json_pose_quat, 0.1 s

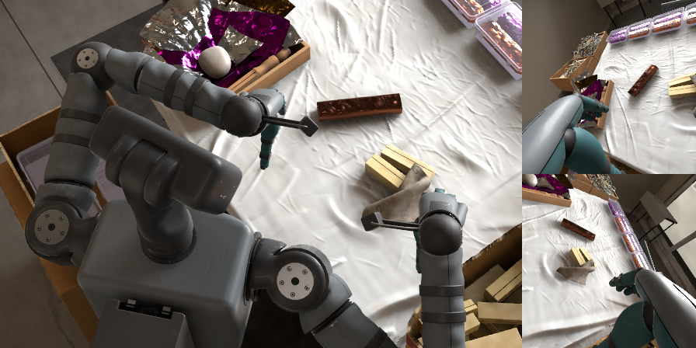R 255 -360 292, 0 0 -100, 100 0 0, 96, tips 15 -12 123, 21 106 124, 4 106 125, -13 107 122, -28 104 102. L 377 -67 334, 0 0 -100, -100 0 0, 96, tips 15 12 123, 21 -106 124, 4 -106 125, -13 -107 122, -28 -104 102. Camera -466 -324 1605, 51 17 -85, 23 -97 -6
{"right": {"position": [0.255, -0.360, 0.292], "rotation": [0.002, -0.707, -0.707, 0.000], "gripper": 0.096, "thumb": [0.015, -0.012, 0.123], "index": [0.021, 0.106, 0.124], "middle": [0.004, 0.106, 0.125], "ring": [-0.013, 0.107, 0.122], "little": [-0.028, 0.104, 0.102]}, "left": {"position": [0.377, -0.067, 0.334], "rotation": [0.000, 0.708, -0.706, -0.002], "gripper": 0.096, "thumb": [0.015, 0.012, 0.123], "index": [0.021, -0.106, 0.124], "middle": [0.004, -0.106, 0.125], "ring": [-0.013, -0.107, 0.122], "little": [-0.028, -0.104, 0.102]}}

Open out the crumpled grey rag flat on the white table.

{"right": {"position": [0.257, -0.360, 0.291], "rotation": [-0.001, -0.704, -0.710, -0.004], "thumb": [0.015, -0.010, 0.124], "index": [0.021, 0.104, 0.125], "middle": [0.004, 0.104, 0.125], "ring": [-0.013, 0.105, 0.122], "little": [-0.028, 0.103, 0.103]}, "left": {"position": [0.378, -0.066, 0.332], "rotation": [0.005, 0.706, -0.708, 0.003], "thumb": [0.015, 0.010, 0.124], "index": [0.021, -0.104, 0.125], "middle": [0.004, -0.104, 0.125], "ring": [-0.013, -0.105, 0.122], "little": [-0.028, -0.103, 0.103]}}
